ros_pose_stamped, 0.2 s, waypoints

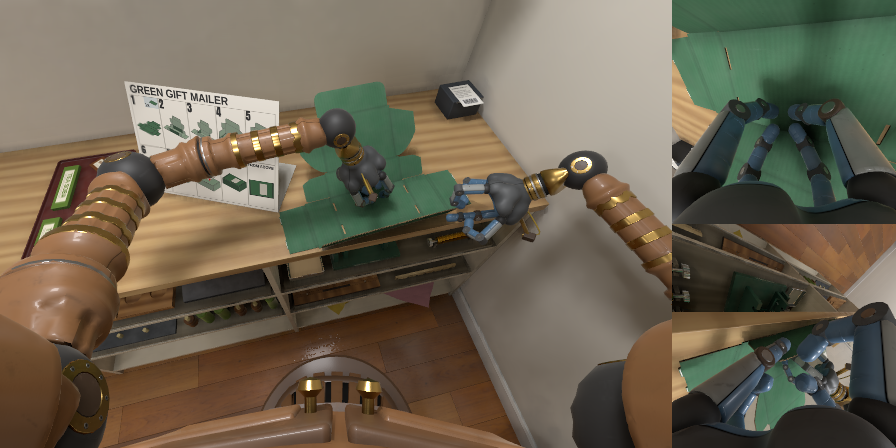R 550 -304 52, 2 74 -67, 7 67 74, 14, tips 0 0 179, 34 0 132, 0 34 132, -35 0 132. L 653 -102 27, 13 -39 -91, -87 40 -29, 26, tips 0 22 178, 24 0 179, 0 -24 179, -23 1 179. Base. Head 1 57. Camera 104 -2 706, 54 1 -84, 2 -100 0
right_pose: {position: {x: 0.5500, y: -0.3036, z: 0.0524}, orientation: {x: -0.035, y: -0.914, z: -0.403, w: 0.004}}
right_gripper: {position: 0.0144}
right_thumb: {thumb_x: 0.0000, thumb_y: 0.0003, thumb_z: 0.1790}
right_index: {index_x: 0.0341, index_y: 0.0001, index_z: 0.1320}
right_middle: {middle_x: -0.0002, middle_y: 0.0343, middle_z: 0.1318}
right_ring: {ring_x: -0.0346, ring_y: 0.0000, ring_z: 0.1317}
left_pose: {position: {x: 0.6527, y: -0.1018, z: 0.0271}, orientation: {x: 0.508, y: -0.835, z: 0.204, w: 0.047}}
left_gripper: {position: 0.0259}
left_thumb: {thumb_x: 0.0000, thumb_y: 0.0219, thumb_z: 0.1782}
left_index: {index_x: 0.0235, index_y: -0.0003, index_z: 0.1787}
left_middle: {middle_x: 0.0000, middle_y: -0.0236, middle_z: 0.1790}
left_ring: {ring_x: -0.0228, ring_y: 0.0014, ring_z: 0.1786}
base: {forward: 0.0000, left: 0.0000, turn_left: 0.000}
head: {pan: 0.020, tilt: 0.999}

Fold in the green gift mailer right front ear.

right_pose: {position: {x: 0.5723, y: -0.2960, z: 0.0568}, orientation: {x: -0.028, y: -0.913, z: -0.406, w: 0.009}}
right_thumb: {thumb_x: 0.0000, thumb_y: 0.0007, thumb_z: 0.1783}
right_index: {index_x: 0.0341, index_y: 0.0001, index_z: 0.1322}
right_middle: {middle_x: -0.0001, middle_y: 0.0342, middle_z: 0.1319}
right_ring: {ring_x: -0.0341, ring_y: -0.0003, ring_z: 0.1324}
left_pose: {position: {x: 0.6507, y: -0.1015, z: 0.0150}, orientation: {x: 0.509, y: -0.835, z: 0.202, w: 0.048}}
left_gripper: {position: 0.0474}
left_thumb: {thumb_x: 0.0000, thumb_y: 0.0439, thumb_z: 0.1863}
left_index: {index_x: 0.0239, index_y: -0.0003, index_z: 0.1788}
left_middle: {middle_x: 0.0000, middle_y: -0.0236, middle_z: 0.1791}
left_ring: {ring_x: -0.0408, ring_y: 0.0012, ring_z: 0.1854}
base: {forward: -0.0001, left: -0.0001, turn_left: 0.000}
